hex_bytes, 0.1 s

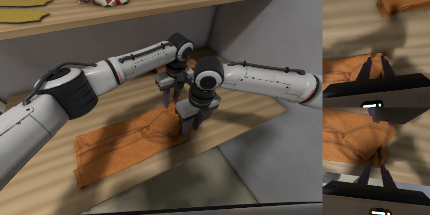R 110 459 260, 0 100 0, 90 0 43, 36. L 40 459 399, -4 100 7, 90 1 43, 36. Base. Head -3 52. Camera 1293, 0 78 62, 100 0 0

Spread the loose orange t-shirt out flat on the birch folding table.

80180283C800800800B7B7FB808841800800800B82800800800800800
